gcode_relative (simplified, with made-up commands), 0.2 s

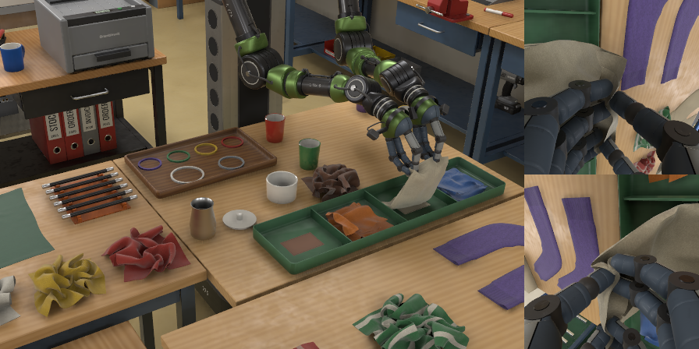R 766 -36 143, 58 9 -81, -81 -3 -59, 0, tips 0 -6 145, 12 8 145, -12 5 147. L 767 34 156, 58 -9 -81, 81 -2 58, 0, tips 0 6 145, 12 -7 146, -12 -6 148. Base. Camera 1860 -1159 1003, -73 46 -50, 52 85 1

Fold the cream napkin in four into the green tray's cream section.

T1 G91 G1 X-13.4 Y2.5 Z11.2 A0.2 B2.1 C0.0 S0.1
T2 G91 G1 X-13.5 Y2.5 Z12.5 A0.1 B2.1 C0.0 S0.0
